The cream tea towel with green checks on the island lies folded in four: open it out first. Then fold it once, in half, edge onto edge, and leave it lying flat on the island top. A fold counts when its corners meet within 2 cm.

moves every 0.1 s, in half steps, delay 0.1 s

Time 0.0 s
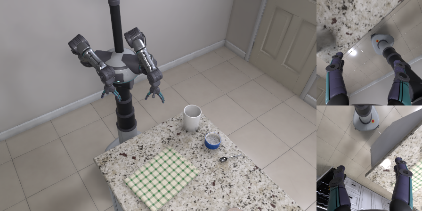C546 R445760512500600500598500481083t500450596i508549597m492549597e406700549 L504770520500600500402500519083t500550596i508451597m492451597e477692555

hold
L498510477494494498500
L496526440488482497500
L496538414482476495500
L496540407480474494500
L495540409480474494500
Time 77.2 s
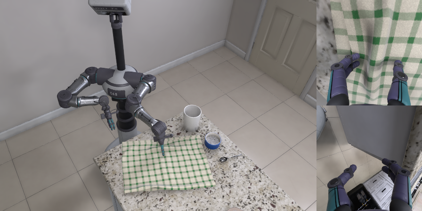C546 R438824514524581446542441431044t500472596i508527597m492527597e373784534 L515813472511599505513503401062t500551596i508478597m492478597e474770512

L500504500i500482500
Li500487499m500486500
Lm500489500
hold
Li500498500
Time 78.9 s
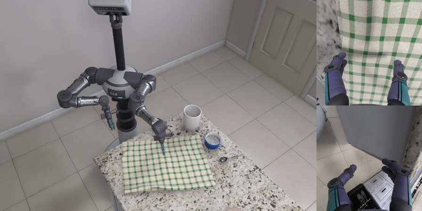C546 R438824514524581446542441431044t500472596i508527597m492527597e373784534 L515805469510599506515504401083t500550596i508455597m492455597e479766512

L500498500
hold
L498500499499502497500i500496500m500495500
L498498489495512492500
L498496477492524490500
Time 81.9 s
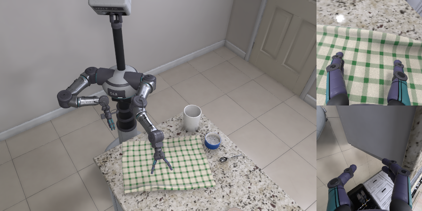C546 R438824514524581446542441431044t500472596i508527597m492527597e373784534 L514806430516568429402504481083t500550596i508451597m492450597e481771510

hold
hold
hold
L500520500
L500538500
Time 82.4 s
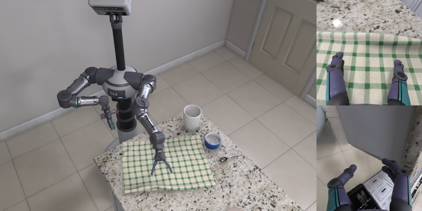C546 R438824514524581446542441431044t500472596i508527597m492527597e373784534 L514807428513567427401506487083t500550596i508451597m492450597e484772509

L500536500
L500524500498500499500
L501512491494500498500
L503506481489498498500
L506506476487498498500t500499500
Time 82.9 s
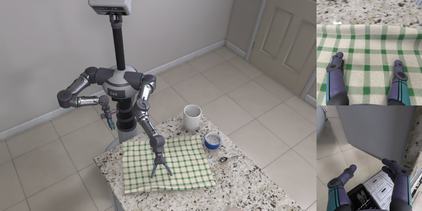C546 R438824514524581446542441431044t500472596i508527597m492527597e373784534 L514813427514565425401506487083t500551596i508451597m492450597e485775509

L505504477487498498500m500501499
L504496486t500498500
L503482495
L497454508m500501500
L496438517
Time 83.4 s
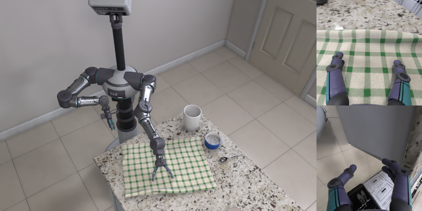C546 R438824513524581446542441431044t500472596i508527597m492527597e373784534 L515811423515559421401506485083t500549596i508451597m492451596e488777508

L497456515t500501500m500499500
hold
L500496500
hold
hold
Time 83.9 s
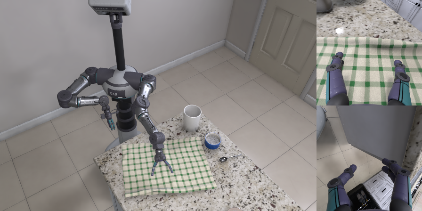C546 R438824514524581446542441431044t500472596i508527597m492527597e373784534 L514803425515559421401506485083t500550596i508451597m492450596e484771509

L489498510505490508500t500498500i500502500m500503500
L477496521510478514500t500494500i500505500m500507500
L471494526512474518500t500491500i500508500m500509500e461500508
L474494526514474519500t500490500i500510500m500510500
L474496526514474519500t500489500i500511500m500511500
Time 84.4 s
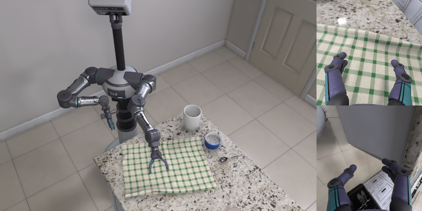C546 R438824514524581446542441431044t500472596i508527597m492527597e373784534 L510803430520566428404497471074t500543596i508457597m492458597e479770511

L474494526512472518500t500491500i500511500m500511500
L472494525511472519500i500504500m500506500
L474494526513474520500t500495500i500504500m500505500
L474494526514474519500t500499501m500504501
L474494526514474519500t500489500i500514499m500514499
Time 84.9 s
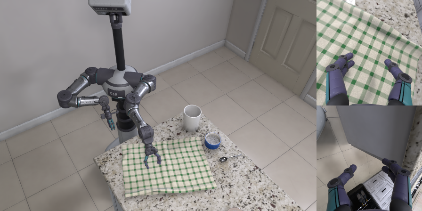C546 R438824514524581446542441431044t500472596i508527597m492527597e373784534 L503802437523578442416486448052t500532596i508468597m492470597e473769513

L472496525513474520500t500503500i500501500m500501500
L473498523511474519500t500501499i500500499
L475500524512474518500t500502499i500496500m500494500
L474500526514474519500
L472500525514474519500
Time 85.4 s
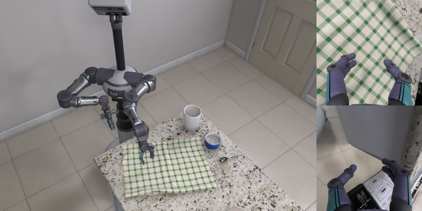C546 R438824514524581446542441431044t500472596i508527597m492527597e373784534 L495801443521588458434481427048t500531596i508471597m492472597e470767514

L473500523514474519500
L475502524514474519500
L474502526511474519500
L474504526511474519500
L474504526514474519500
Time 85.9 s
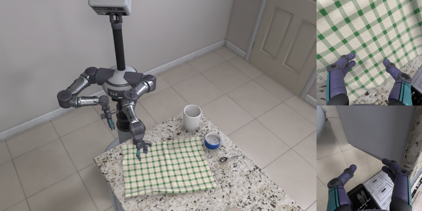C546 R438824514524581446542441431044t500472596i508527597m492527597e373784534 L488802450513595473458481411048t500530596i508471597m492471597e469766515

L475506524514474519500
L475506524513474520500
L474506526513474520500
L474506526514474519500
L475506524512474518500
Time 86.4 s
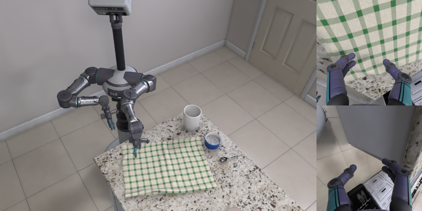C546 R438824514524581446542441431044t500472596i508527597m492527597e373784534 L481804457500599487484487402048t500530596i508471597m492471597e468765516

L475506524512474518500
L474506526514474519500e496482509
L476506525512476518500e501472510
L486504515507484512500
hold
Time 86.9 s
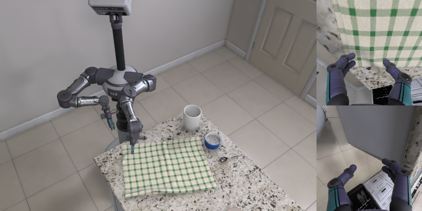C546 R438824514524581446542441431044t500472596i508527597m492527597e373784534 L474805464486599497508498400048t500530596i508471597m492471597e466761519

hold
hold
L499498502t500486500i500486500m500491500
Lt500478500i500489501
Li500490500m500492500
Li500491500
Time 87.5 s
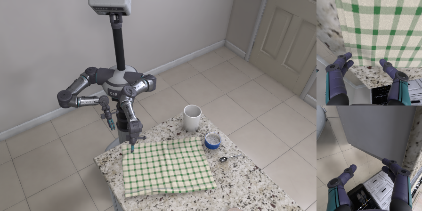C546 R438824514524581446542441431044t500472596i508527597m492527597e373784534 L473806464485599497509498400045t500520596i508462598m492465597e466760519

Li500491499
Li500491499
Li500495499
Li500498499
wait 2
L501526498
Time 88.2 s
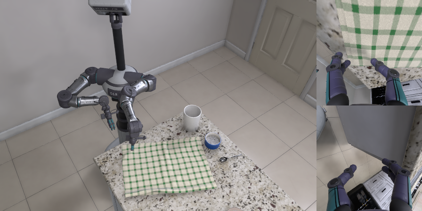C546 R438824514524581446542441431044t500472596i508527597m492527597e373784534 L473806464485599497509498400041t500508596i508450596m492462597e466760519

L502550497
L502544497e504512493
L501526498e505502496
hold
L499506502
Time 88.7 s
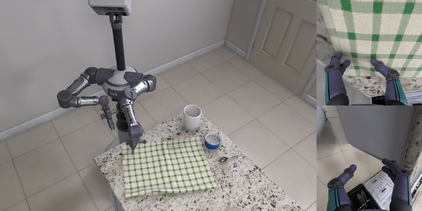C546 R438824514524581446542441431044t500472596i508527597m492527597e373784534 L474814463485599497509498400041t500508596i508449596m492461597e467763518

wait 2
Lm500512500
Lm500524501
Lm500522501
Lm500520500
L501506498m500520499
